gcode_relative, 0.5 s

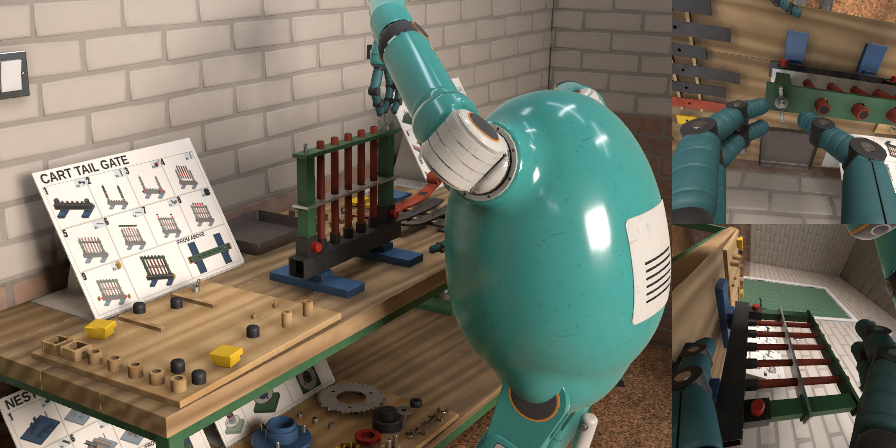R 287 -174 962, 23 95 21, -23 -16 96, 126, tips 0 -75 146, 12 74 147, -12 74 147. L 443 -170 1183, 0 1 -100, -11 99 1, 26, tips 0 21 145, 12 -22 146, -12 -22 146. Base. Camera -721 1568 1523, 58 -77 -28, -80 -60 -1

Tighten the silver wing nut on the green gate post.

T2 G91 G1 X-1.3 Y1.1 Z-10.5 A0.1 B0.0 C1.1 S25.0
T2 M100 (thumb) 0.0 -0.1 -0.1
